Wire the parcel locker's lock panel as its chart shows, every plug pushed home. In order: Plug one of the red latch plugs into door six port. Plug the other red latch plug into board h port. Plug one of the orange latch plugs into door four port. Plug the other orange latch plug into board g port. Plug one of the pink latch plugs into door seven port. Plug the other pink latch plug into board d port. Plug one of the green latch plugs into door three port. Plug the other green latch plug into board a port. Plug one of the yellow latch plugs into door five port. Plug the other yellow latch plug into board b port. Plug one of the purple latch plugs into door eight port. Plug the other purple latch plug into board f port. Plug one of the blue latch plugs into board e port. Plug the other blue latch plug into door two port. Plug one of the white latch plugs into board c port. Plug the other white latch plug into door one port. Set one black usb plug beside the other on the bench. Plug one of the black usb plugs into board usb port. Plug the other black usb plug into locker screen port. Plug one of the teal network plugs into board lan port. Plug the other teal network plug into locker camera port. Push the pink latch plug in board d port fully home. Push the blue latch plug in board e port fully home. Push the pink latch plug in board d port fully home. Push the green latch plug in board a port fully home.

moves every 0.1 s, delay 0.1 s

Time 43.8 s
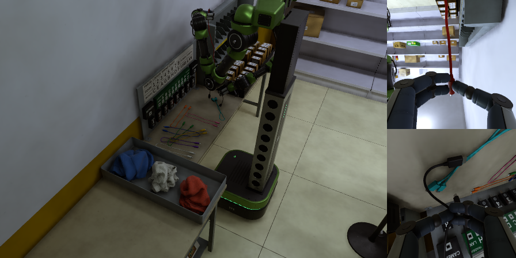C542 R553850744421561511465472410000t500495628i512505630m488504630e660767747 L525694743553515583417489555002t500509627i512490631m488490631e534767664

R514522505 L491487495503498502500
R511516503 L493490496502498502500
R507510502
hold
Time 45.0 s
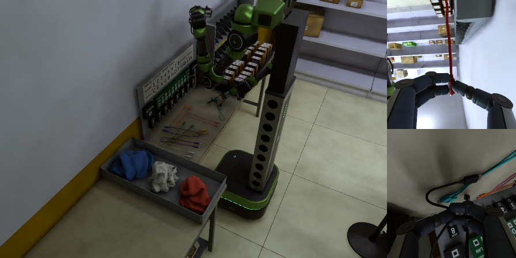C542 R557857745421561512465472410000t500496628i512505630m488504630e660767747 L522691742551515585416486553002t500509627i512490631m488490631e531766665

hold
hold
hold
hold
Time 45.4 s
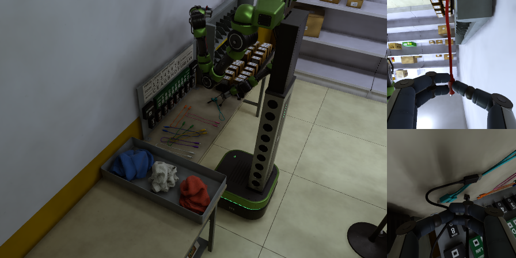C542 R557857745421561512465472410000t500496628i512505630m488504630e660767747 L522691742551515585416486553002t500509627i512490631m488490631e531766665

hold
hold
hold
hold
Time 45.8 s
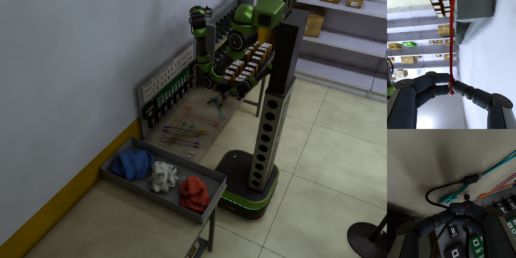C542 R557857745421561512465472410000t500496628i512505630m488504630e660767747 L522691742551515585416486553002t500509627i512490631m488490631e531766665

hold
hold
hold
hold
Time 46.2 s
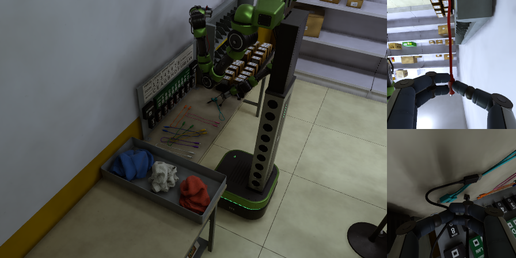C542 R557857745421561512465472410000t500496628i512505630m488504630e660767747 L522691742551515585416486553002t500509627i512490631m488490631e531766665

hold
hold
hold
hold
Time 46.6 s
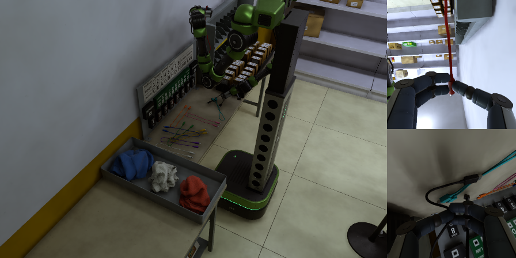C542 R557857745421561512465472410000t500496628i512505630m488504630e660767747 L522691742551515585416486553002t500509627i512490631m488490631e531766665

hold
hold
hold
hold
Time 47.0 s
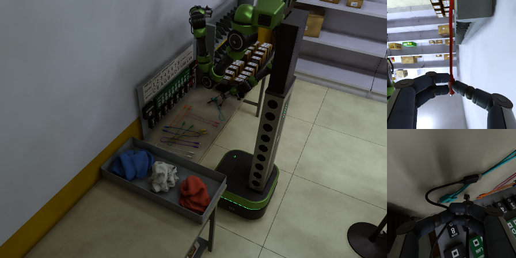C542 R557857745421561512465472410000t500496628i512505630m488504630e660767747 L522691742551515585416486553002t500509627i512490631m488490631e531766665

hold
hold
hold
hold
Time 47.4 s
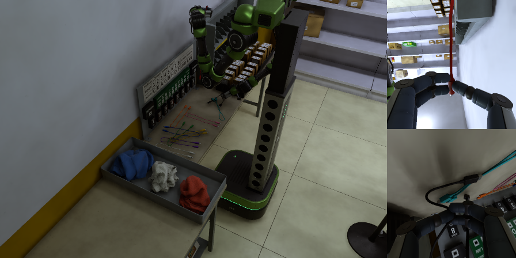C542 R557857745421561512465472410000t500496628i512505630m488504630e660767747 L522691742551515585416486553002t500509627i512490631m488490631e531766665

hold
hold
hold
hold
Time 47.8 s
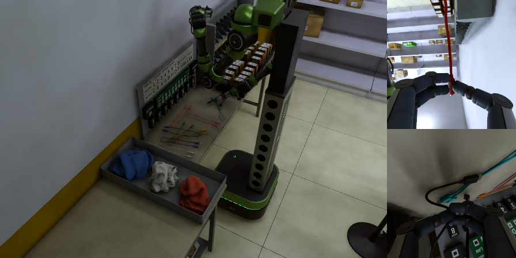C542 R557857745421561512465472410000t500496628i512505630m488504630e660767747 L522691742551515585416486553002t500509627i512490631m488490631e531766665

hold
hold
hold
hold
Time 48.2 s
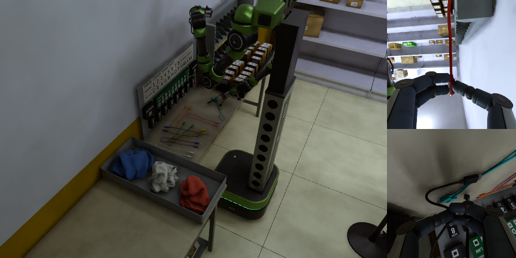C542 R557857745421561512465472410000t500496628i512505630m488504630e660767747 L522691742551515585416486553002t500509627i512490631m488490631e531766665

hold
hold
hold
hold
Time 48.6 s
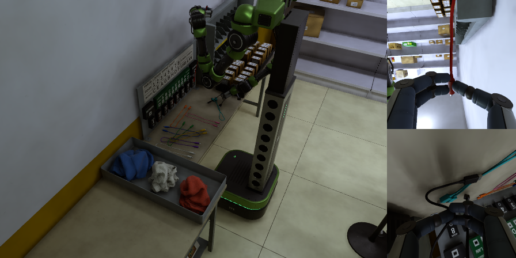C542 R557857745421561512465472410000t500496628i512505630m488504630e660767747 L522691742551515585416486553002t500509627i512490631m488490631e531766665

hold
hold
hold
hold
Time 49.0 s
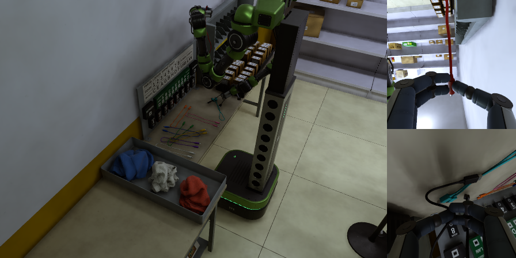C542 R557857745421561512465472410000t500496628i512505630m488504630e660767747 L522691742551515585416486553002t500509627i512490631m488490631e531766665

hold
hold
hold
hold
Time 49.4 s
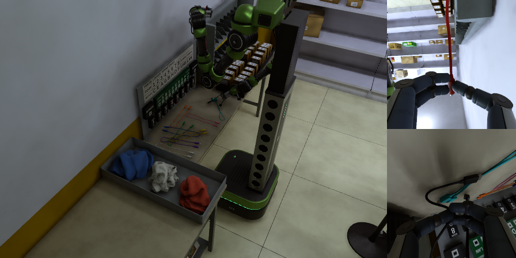C542 R557857745421561512465472410000t500496628i512505630m488504630e660767747 L522691742551515585416486553002t500509627i512490631m488490631e531766665

hold
hold
hold
R501501500499501495500
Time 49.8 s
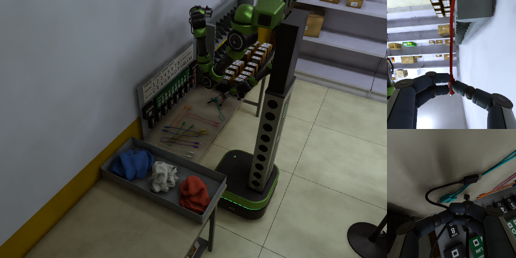C542 R557857745421561512465472410000t500496628i512505630m488504630e660767747 L522691742551515585416486553002t500509627i512490631m488490631e531766665

R502503502497502489500
R502506503495503482500
R503509504494503476500
R503510504494503473500
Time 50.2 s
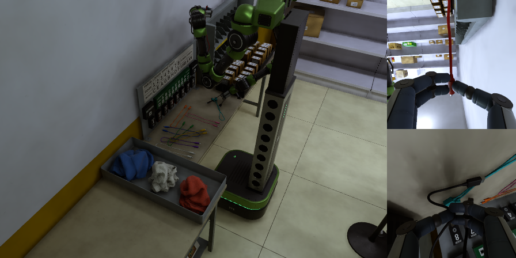C542 R558860747436576510457476413000t500496628i512505629m488504630e659768740 L523691742551515585416486553002t500509627i512490631m488490631e531766665

R503511505493504471500
R503511505493504471500
R503512506492504471500
R504512506493504471500
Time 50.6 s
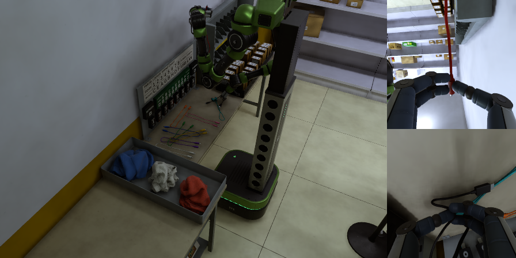C542 R560864749464593506447485417000t500496628i512505629m488504630e650772732 L522691742551515585416486553002t500509627i512490631m488490631e531766665

R504512506493504471500
R503510505494503475500t500510493
R502508504495503479500
R501504502497502487500
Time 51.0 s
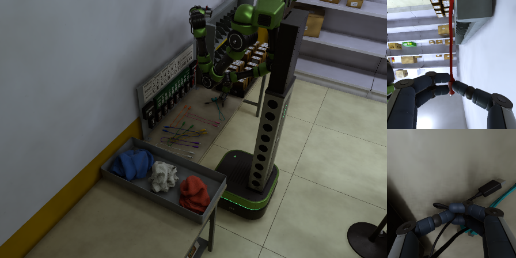C542 R561868750489599501441494419000t500496628i512505629m488504630e636776730 L522691742551515585416486553002t500509627i512490631m488490631e531766665

R501502501
hold
R501500500500500499500
hold
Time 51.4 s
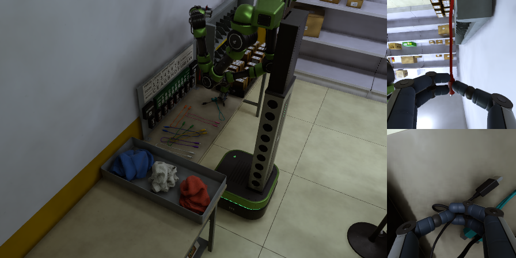C542 R562868751495600499440496420000t500496628i512505629m488504630e633777730 L522691742551515585416485553002t500509627i512490631m488490631e531766665

hold
hold
hold
hold
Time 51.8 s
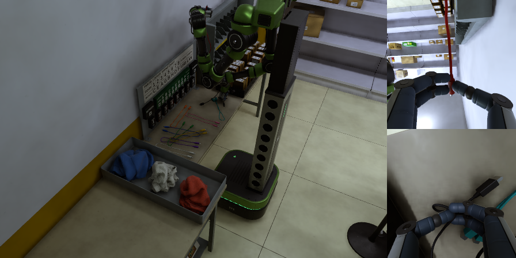C542 R561868751495600499440497420000t500496628i512505629m488504630e632777730 L522691742551515585416486553002t500509627i512490631m488490631e531766665

hold
hold
hold
Rt500509494i500493497m500493496
